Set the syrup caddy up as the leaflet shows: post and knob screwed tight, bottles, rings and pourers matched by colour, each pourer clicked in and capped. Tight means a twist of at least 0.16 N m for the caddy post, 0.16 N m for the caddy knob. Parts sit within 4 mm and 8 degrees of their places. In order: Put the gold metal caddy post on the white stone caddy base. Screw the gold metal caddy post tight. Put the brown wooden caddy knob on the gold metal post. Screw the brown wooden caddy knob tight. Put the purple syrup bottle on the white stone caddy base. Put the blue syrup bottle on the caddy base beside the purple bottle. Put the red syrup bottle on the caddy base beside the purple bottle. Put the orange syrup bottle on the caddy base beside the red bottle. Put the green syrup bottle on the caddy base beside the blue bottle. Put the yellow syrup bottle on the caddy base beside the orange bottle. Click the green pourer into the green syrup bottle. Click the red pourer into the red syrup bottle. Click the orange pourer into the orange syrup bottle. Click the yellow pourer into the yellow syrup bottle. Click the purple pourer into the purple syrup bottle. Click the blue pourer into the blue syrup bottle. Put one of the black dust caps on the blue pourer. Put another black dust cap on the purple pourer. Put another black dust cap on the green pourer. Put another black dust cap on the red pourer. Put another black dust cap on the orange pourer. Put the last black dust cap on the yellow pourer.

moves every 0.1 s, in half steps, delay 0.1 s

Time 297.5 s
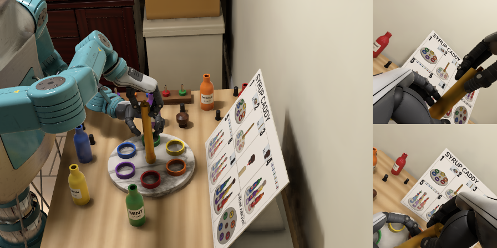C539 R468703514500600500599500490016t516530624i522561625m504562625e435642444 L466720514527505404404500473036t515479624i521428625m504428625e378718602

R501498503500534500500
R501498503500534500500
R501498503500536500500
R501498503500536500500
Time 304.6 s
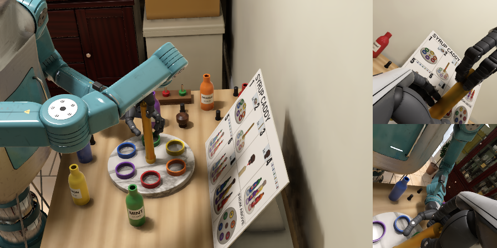C539 R466702513500600500439500580018t515529624i521562625m504562625e435657446 L466720514527505404404500473036t515479624i521428625m504428625e378718602

R500500500500530500500
R500500500500534500500t501516496i500489497
R500500500500534500500t502516495i499489496
R499500502500534500500m501494498
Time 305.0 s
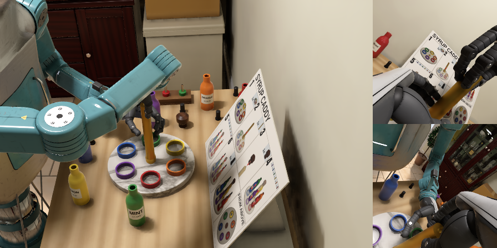C539 R466702513500600500460500592017t515529624i522562625m504562625e435657437 L466720514527505404404500473036t515479624i521428625m504428625e378718602

R499500502502534501500t502517495i499489496e494490464
R499500502502536501500
R500500500500534500500t503518494
R500500500500534500500
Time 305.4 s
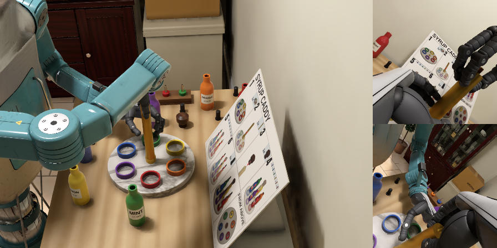C539 R466702513500600500481500598017t514529624i521561625m504561625e434656432 L466720514527505404404500473036t515479624i521428625m504428625e378718602

R500500500500534500500
R499500502500528500500
R499498502500520500500t505520494i499488496m500493497
R499498502501512498500t506520494
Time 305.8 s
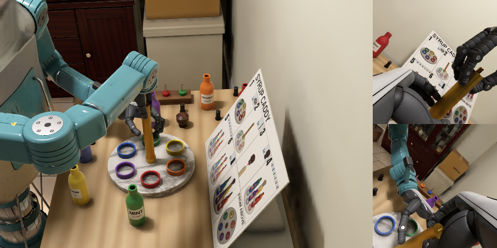C539 R466702514500600500504500600017t512529624i522561625m504562626e433653427 L466720514527505404404500473036t515479624i521428625m504428625e378718602

Rt507520494
hold
hold
hold
R500500500500508500500
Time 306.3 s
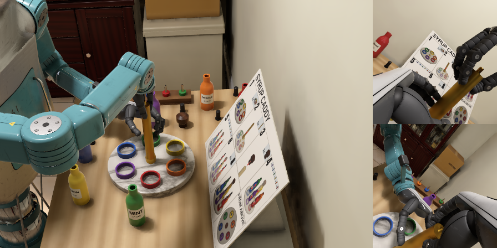C539 R466702514501600500509500600017t512529624i522561625m504562625e433652426 L466720514527505404404500473036t515479624i521428625m504428625e378718602

R499500502500516500500t508520494
R499500502500524500500
R501500503500530500500e496472494
R502500501500534500500
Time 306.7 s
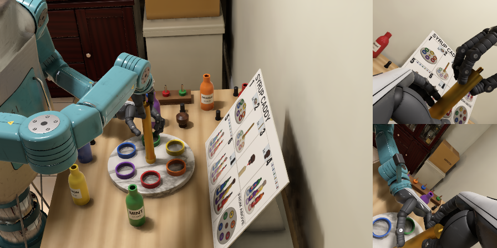C539 R466702514501600500519500598017t513529624i522560625m504562625e432651425 L466720514527505404404500473036t515479624i521428625m504428625e378718602

R502500501500536500500
R502500501500536500500t508521494
R504500500500536500500
R504500500500536500500
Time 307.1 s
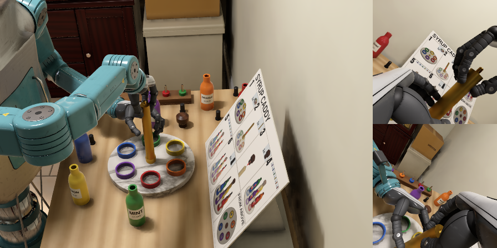C539 R466702514500600500546500589014t519531624i522558624m504562626e432643425 L466720514527505404404500473036t515479624i521428625m504428625e378717602

R505500498500536500500t498515494i499493497m501491496e498474508
R506500496500536500500t494512496i499492497m501488496
R507500494498534499500t493509497m500492498
R506500492498528499500
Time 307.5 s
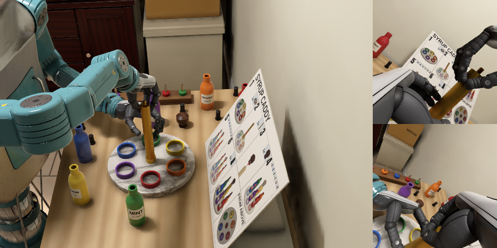C539 R466703515500600501564499577001t524542621i521554623m505561625e432640426 L466720514527505404404500473036t515479624i521428625m504428625e378718602

R507500490498522499500t494509497i500494498m500492497
R507500490498514499500t494510497i500493498m501491497
hold
Rt494510496m500490496
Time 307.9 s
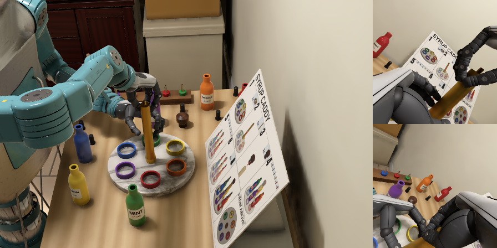C539 R466702516501600501575499566000t523542622i521553623m504561626e432639428 L466720514527505404404500473036t515479624i521428625m504428625e378717602

Rt494511495i499492497m500489496
hold
R507502490497504501500
R507502490497512501500
R505502489499522502500
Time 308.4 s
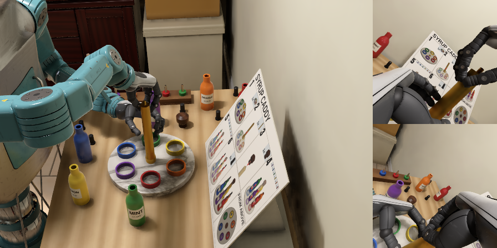C539 R467702516500600501576499564000t523541622i521552624m504561626e432639428 L466720514527505404404500473036t515479624i521428625m504428625e378717602

R505502489497530501500
R505502489497534501500
R506502487498536499500e502490521
R504502486498536499500
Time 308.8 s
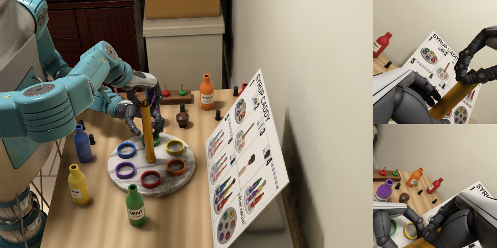C539 R467702516500600501588500548000t522542622i521552624m505561627e433638431 L466720514527505404404500473036t515479624i521428625m504428625e378717602

R504502486497538501500
R503502488497538501500
R503502488497536501500
R501502487497536501500e505514522
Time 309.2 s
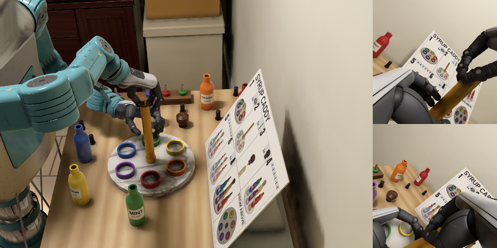C539 R468702516500600501597499524000t522542622i521552624m505562627e433637437 L466720514527505404404500473036t515479624i521428625m504428625e377717601

R501502487497538501500e508528521
R499502488497534501500e507532519
R499502488497526501500
R496502489497516501500e502516510
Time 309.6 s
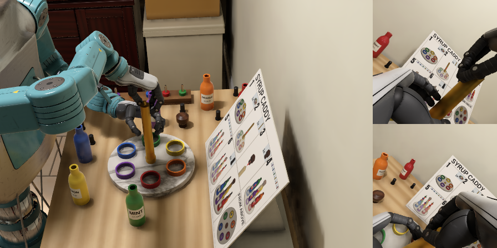C539 R468702516501600501600499501000t522542622i521552624m505562627e434641441 L467720514527505404404500473036t515479624i521428625m504428625e378718602

hold
R497504488497504503500
hold
R496502489
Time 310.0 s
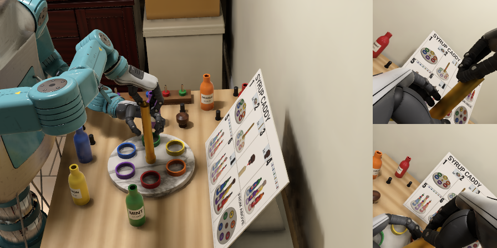C539 R468702516501600501600499496000t522542622i521552624m505562627e435643443 L466720514527505404404500473036t515479624i521428625m504428625e378717602

Rt496511496i499493497
Rt495502499i500501500m500495497
Rt494485502i500516502m499508499
Rt493474503i500521502m499513499
Rt493471502i500525501m500511498
